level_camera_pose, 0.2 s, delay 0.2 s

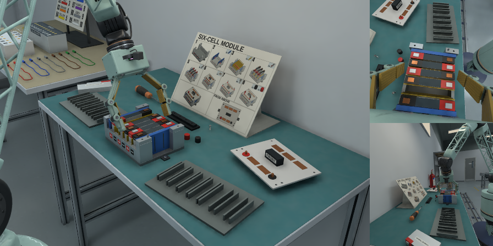R -125 578 1115, 32 86 -39, -78 0 -63, 163. Camera 668, 0 46 89, 100 0 0
R469645529532586461422500437163

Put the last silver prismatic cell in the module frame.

R467642531533587463426500433163
